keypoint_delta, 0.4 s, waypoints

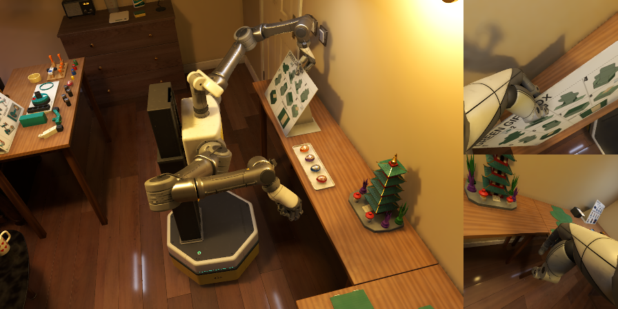R 129 1073 815, 0 100 0, 84 0 -54, 18, tips 15 26 134, 17 75 135, 7 47 80, -11 44 71. L 278 983 1648, -49 87 -9, -85 -50 -16, 1, tips 17 -38 135, 25 -55 136, 6 -56 135, -12 -56 131. Base. Camera 1995, -5 68 73, 100 8 0

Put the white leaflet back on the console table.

R500500500496500502504500497t500500500i500501500m500500500r500500500 L499500500482489496518510503t498509499i500484501m500487500r500488500 B500500500
